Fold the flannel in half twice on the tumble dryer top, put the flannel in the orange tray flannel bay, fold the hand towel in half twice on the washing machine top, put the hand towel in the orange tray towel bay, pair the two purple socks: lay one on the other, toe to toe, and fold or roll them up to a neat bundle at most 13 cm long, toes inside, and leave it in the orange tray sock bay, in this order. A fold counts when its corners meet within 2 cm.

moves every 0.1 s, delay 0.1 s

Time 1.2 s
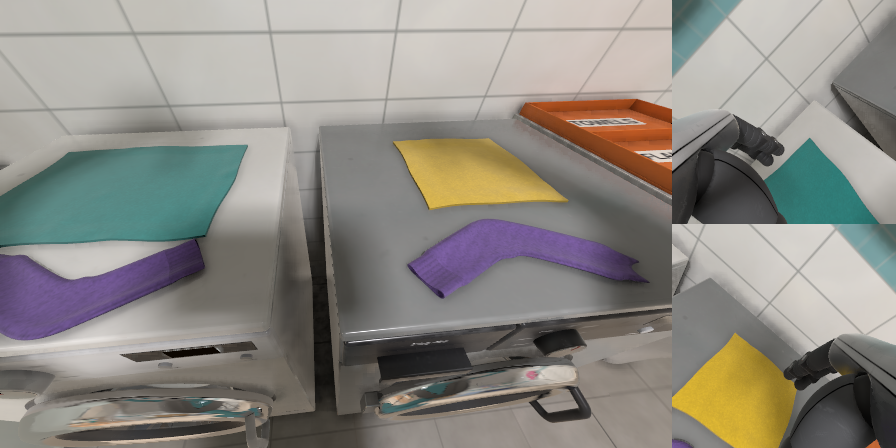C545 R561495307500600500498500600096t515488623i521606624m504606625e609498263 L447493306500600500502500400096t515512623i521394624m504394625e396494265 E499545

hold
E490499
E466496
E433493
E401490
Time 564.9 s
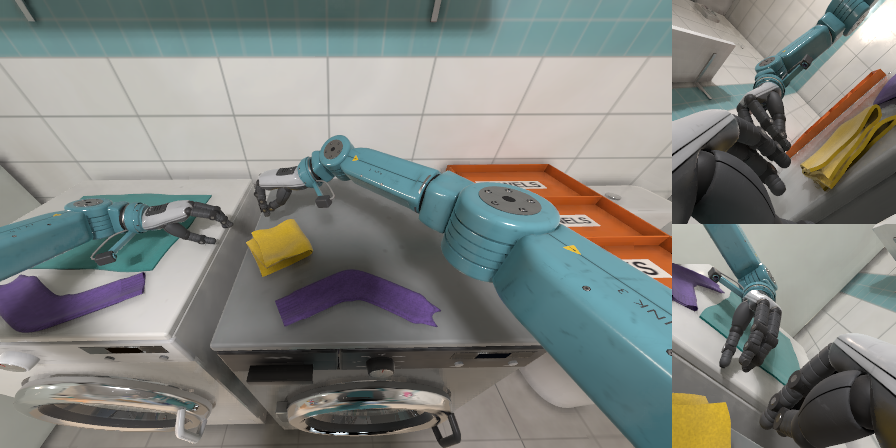C540 R458580358460591507410459515000t513551621i521545623m504551625e545544300 L429589348565574517428567481044t515481624i521412625m504432625e379552271 E500540

R500500499t506520489
R498501498t506518490i498488493m502489494
R497502497t506518490i498488494
R495503495t506521488i498487493m502489494
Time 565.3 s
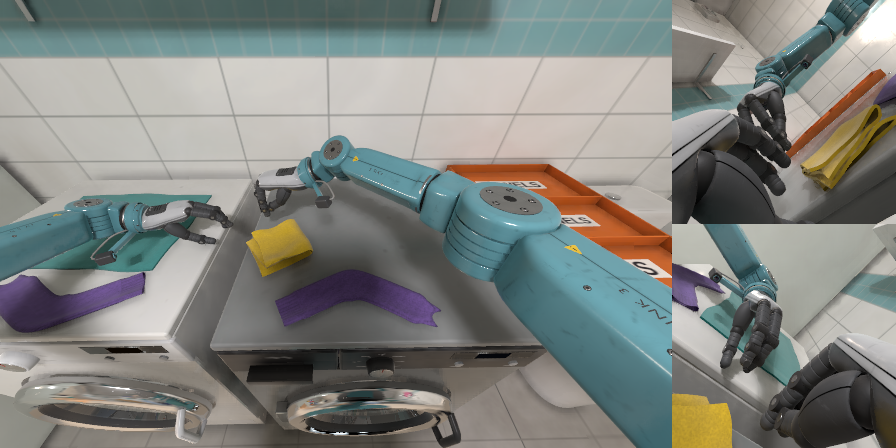C540 R458580358460591507410459515000t513552621i521544623m504551625e545544300 L429589348565574517428567481044t515481624i521412625m504432625e379552271 E500540

R494504494t505522487i497486492m500488493
R493505493i498485491
R492505492i498486492m501488494
R492506492t506519490i498488494m504490495
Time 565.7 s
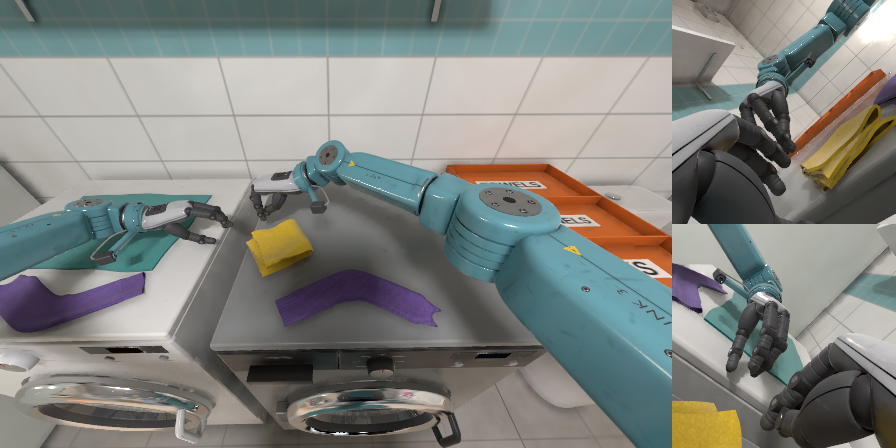C540 R455582355460591507410459515000t512553620i520543622m501551625e545545300 L429589348565574517428567481044t515481624i521412625m504432625e379552271 E500540

R493507493t507520489i498487493m503489495
R494509494t506520488m502488493
R496510496t505519489i498487493m501488494
R498511497t505514493i498491495m503491496
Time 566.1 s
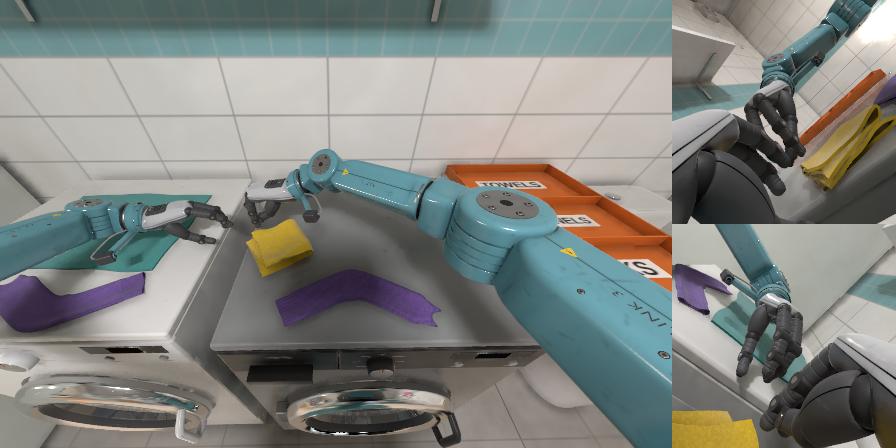C540 R452585352460591507410459515000t513553620i521543623m502551625e545546300 L429589348565574517428567481044t515481624i521412625m504432625e379552271 E500540

R499511498t505517490i498488493m502489494
R499510498t505516492i498489494m502490495
R499508497t505518490i498488493m502489494
R499506497t506520488i497483491m502486493
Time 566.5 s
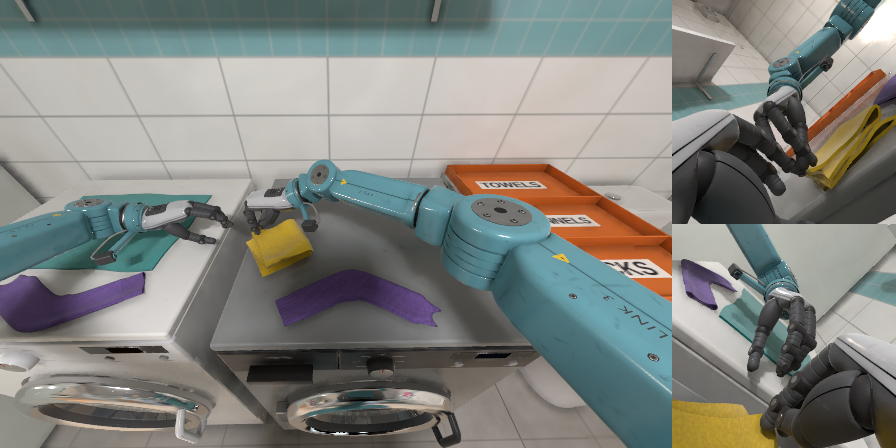C540 R451590351460591507410459515000t513553620i521543622m503551626e545549300 L429589348565574517428567481044t515481624i521412625m504432625e379552271 E500540

R500503498
R500501499
hold
R500500500t505519489
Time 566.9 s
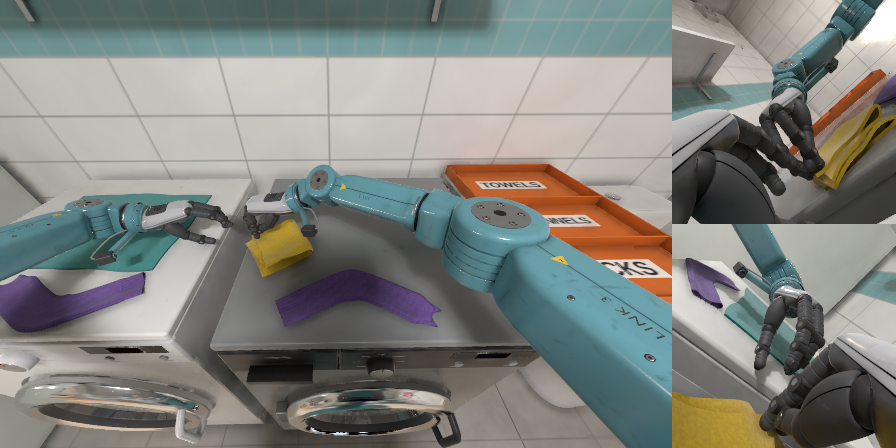C540 R451591351460591507410459515000t514554620i521543623m505551626e546549300 L429589348565574517428567481044t515481624i521412625m504432625e379552271 E500540

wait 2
R500501500
R500502500
R500503500
R500504500
R500504500
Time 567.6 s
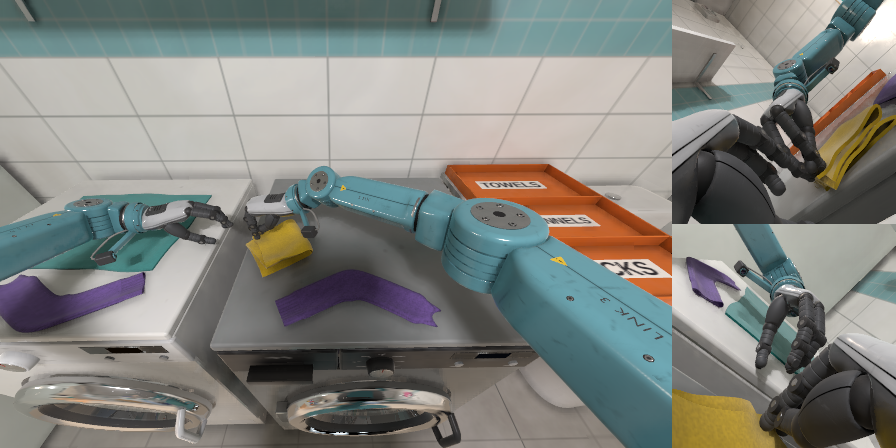C540 R451592351460591507410459515000t514554620i521543623m505551626e545550300 L429589348565574517428567481044t515481624i521412625m504432625e379552271 E500540

R500503500
R500503500
R500504500
R500504500
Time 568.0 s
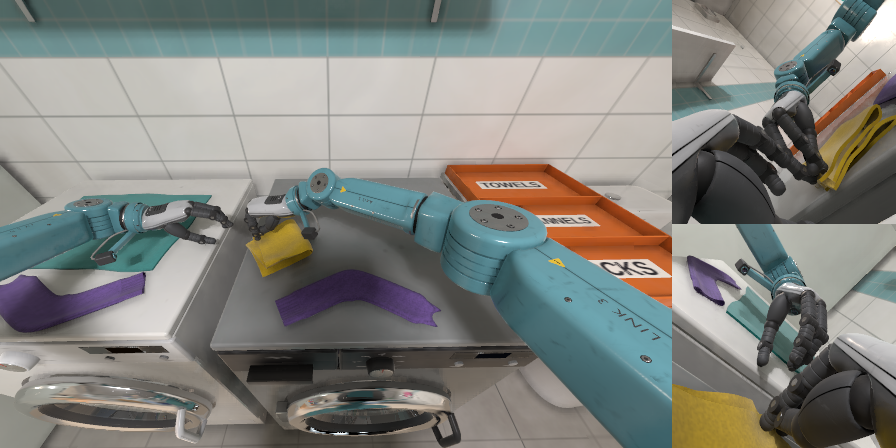C540 R451593351460591507410459515000t514554620i521543623m505551626e545550299 L429589349565574517428567481044t515481624i521412625m504432625e379552271 E500540

hold
R500500500
hold
hold
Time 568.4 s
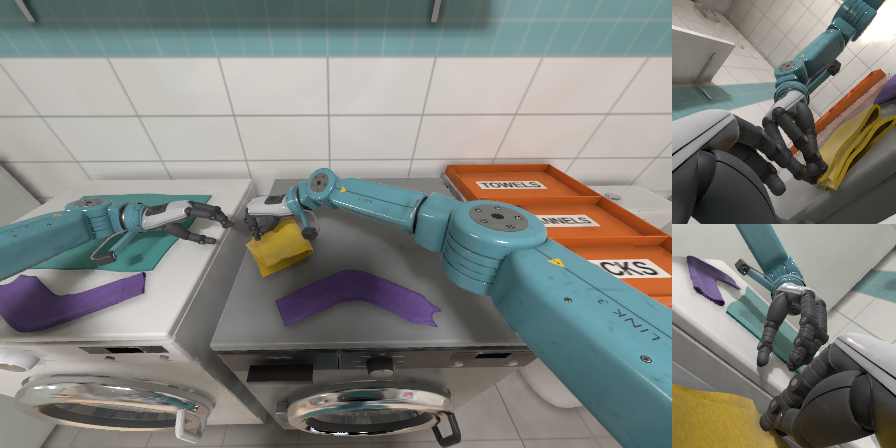C540 R451592351460591507410459515000t514554620i521543623m505551626e545550300 L429589348565574517428567481044t515481624i521412625m504432625e379552271 E500540

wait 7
R500499500
R500495500
R501490500501500500500
R502485501
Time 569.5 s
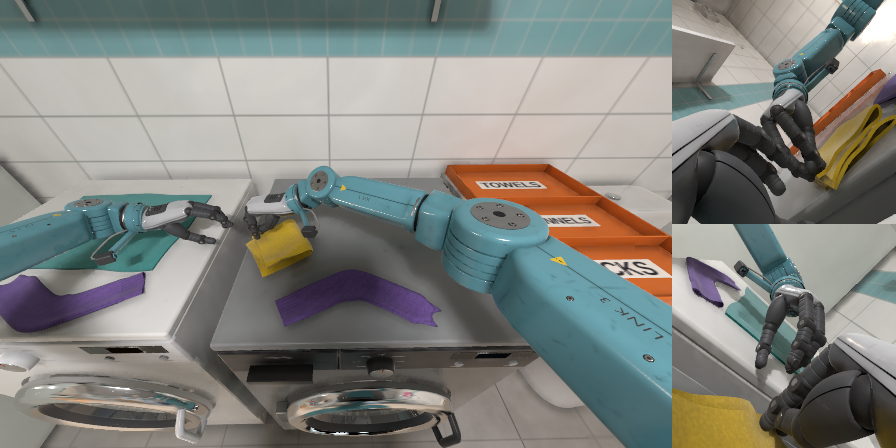C540 R452590351460591507410459515000t514554620i521543623m505551626e546548300 L429589348565574517428567481044t515481624i521412625m504432625e379552271 E500540

R505485504
R508487506
R511490508
R512492508
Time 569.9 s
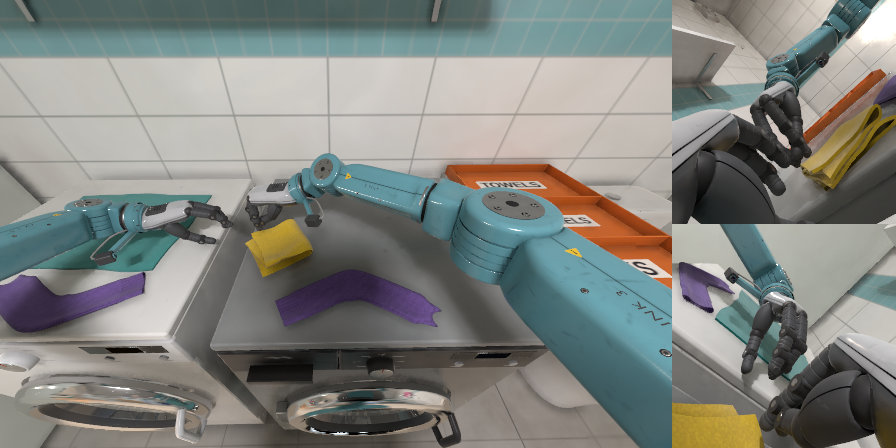C540 R455585353460591507410459515000t514554620i521543623m505551626e548545300 L429589348565574517428567481044t515481624i521412625m504432625e379552271 E500540

R509494507t502502500i499498499m500495497
R505496505
R502498502
Rt504514493i498489494m501490494
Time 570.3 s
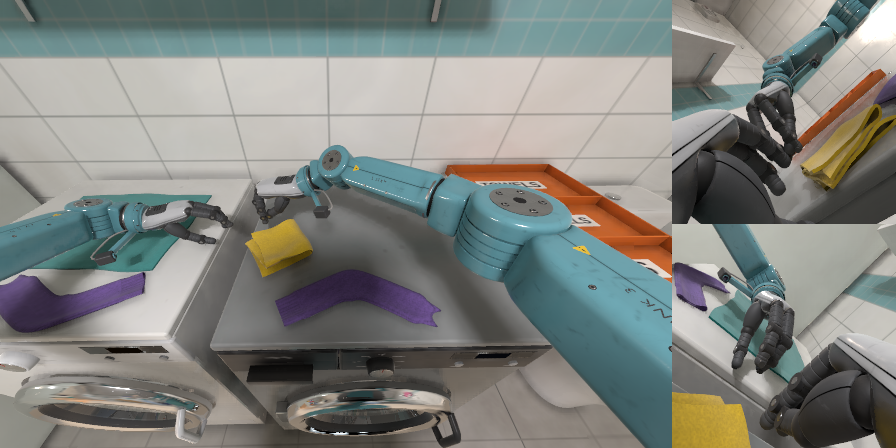C540 R457583355460591507410459515000t513553620i521545624m504552626e549545300 L429589348565574517428567481044t515481624i521412625m504432625e379552271 E500540

Rt504513493i498490494
Ri498490494
Rt505515491i498488493m502489494
Rt505519489i497487493m502488494
